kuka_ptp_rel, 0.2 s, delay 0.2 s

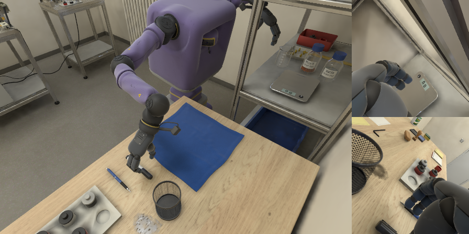R joints 60 79 -48 72 45 -88 79, 434 -736 984, -1 0 -100, 0 -100 0, 46, tips 17 9 106, 26 71 107, 7 71 107. L joints 120 6 -83 94 77 -96 87, 469 -47 1175, 0 0 -100, -100 0 0, 83, tips 17 11 104, 26 -92 107, 7 -92 107. Torso joints 328. Camera 771 -931 1553, -49 52 -70, 74 67 -3

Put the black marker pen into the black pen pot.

R: PTP_REL {A1 -0.26, A2 -0.02, A3 -0.08, A4 -0.02, A5 0.04, A6 0.26, A7 0.20}
R: GRIP(40.1)
R: SET_thumb({thumb_x 0.0, thumb_y -1.2, thumb_z -0.3})
R: SET_index({index_x 0.0, index_y 2.4, index_z -0.4})
R: SET_middle({middle_x 0.0, middle_y 1.6, middle_z -1.1})
